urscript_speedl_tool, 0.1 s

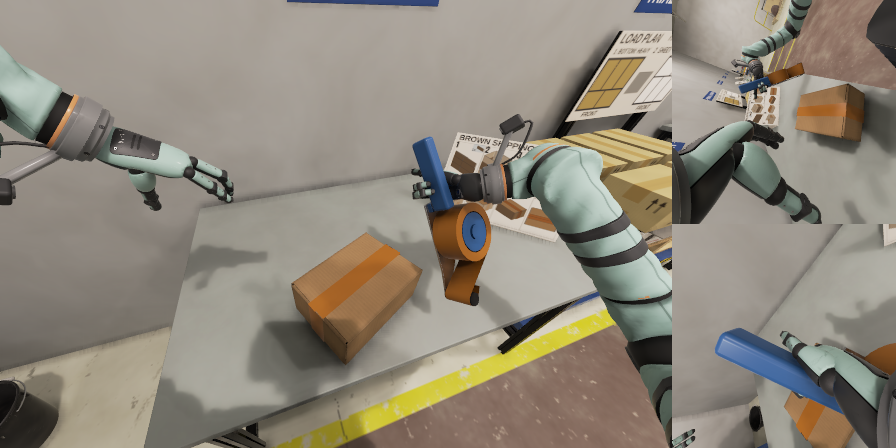R 132 220 348, -99 2 -11, -6 71 70, 0, tips 55 81 66, 18 33 66, 4 34 60. L -213 192 275, -9 94 33, -97 0 -26, 81, tips 13 10 103, 18 -89 104, 4 -89 106. Base. Head 0 33. Camera 564, 0 66 75, 100 0 0

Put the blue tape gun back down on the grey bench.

speedl(in_tool([0.000, 0.000, 0.000, 0.00, 0.00, 0.00]), a=5) # right
rq_move(255) # right
set_thumb([0.000, 0.000, 0.000]) # right
set_index([0.000, 0.000, 0.000]) # right
set_middle([0.000, 0.000, 0.000]) # right
speedl(in_tool([0.000, 0.000, 0.000, 0.00, 0.00, 0.00]), a=5) # left
rq_move(0) # left
set_thumb([0.000, 0.000, 0.000]) # left
set_index([0.000, 0.000, 0.000]) # left
set_middle([0.000, 0.000, 0.000]) # left
set_base([0.008, -0.205, 0.25])
set_head([0.00, 0.00])
